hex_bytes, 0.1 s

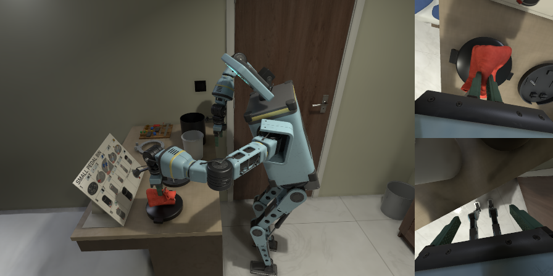R 39 791 1353, 0 100 0, 25 0 97, 110. L -255 774 864, 0 100 0, 0 0 100, 13. Base. Camera 1773, -2 50 87, 100 5 0

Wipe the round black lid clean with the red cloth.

80080080080080080000072C7E4753800803838E9C800800800
